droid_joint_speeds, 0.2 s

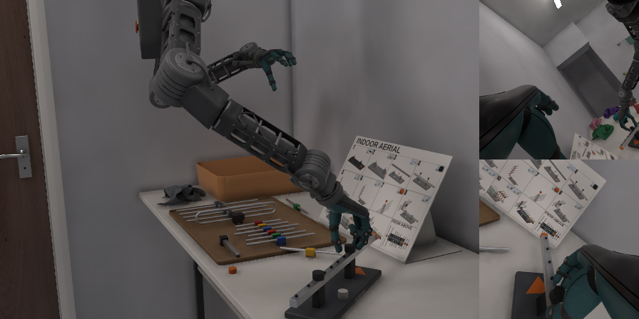R joints -23 55 -6 77 96 -26 -54, 365 -535 98, 0 0 -100, 96 29 0, 35, tips 15 22 125, 24 72 125, 6 72 125, -10 40 66. L joints -19 26 7 135 96 -63 -58, 359 121 459, 25 -66 -71, -24 67 -70, 96, tips 15 12 123, 21 -106 124, 4 -106 125, -13 -107 122. Torso joints 617. Base. Camera -70 -1809 579, 14 97 -20, 99 -15 -4

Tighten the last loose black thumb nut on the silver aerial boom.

[0.53, -0.17, 0.06, -0.59, 0.49, -1.24, -1.83, 0.64, 0.000, 0.000, 0.000, 0.000, 0.000, 0.000, 0.000, 0.000, 0.000, 0.000, 0.000, 0.000, 0.00, 0.00, 0.00, 0.00, 0.00, 0.00, 0.00, 0.00, 0.000, 0.000, 0.000, 0.000, 0.000, 0.000, 0.000, 0.000, 0.000, 0.000, 0.000, 0.000, 0.000, 0.000, 0.000, 0.00]
